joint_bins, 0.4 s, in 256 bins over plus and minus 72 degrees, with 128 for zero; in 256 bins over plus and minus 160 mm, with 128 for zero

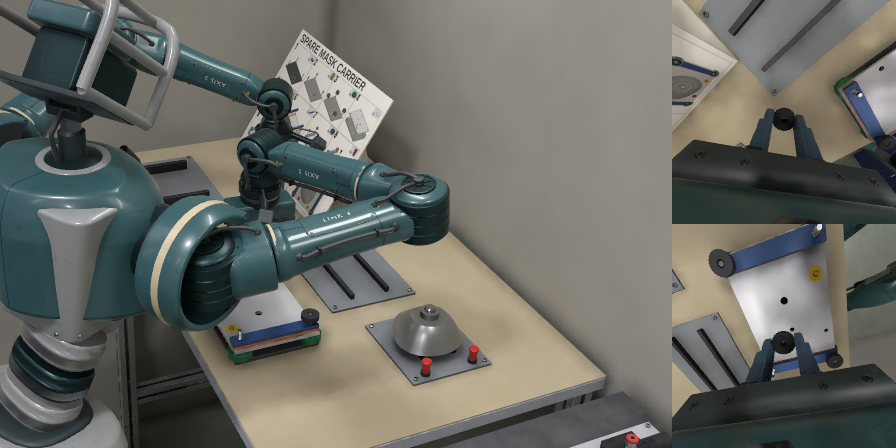R joints 101 38 -94 128 -81 86 -147, 324 -100 103, 0 0 -100, -84 54 0, 29. L joints 114 6 -121 75 -58 71 155, 511 14 99, 0 0 -100, -99 -13 0, 28. Torso joints 352. Base. Camera -783 -956 1002, 73 46 -50, 57 -82 6

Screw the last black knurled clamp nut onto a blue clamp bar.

127 127 128 126 128 128 127 0 127 128 128 126 128 128 126 1 128 63 114 119
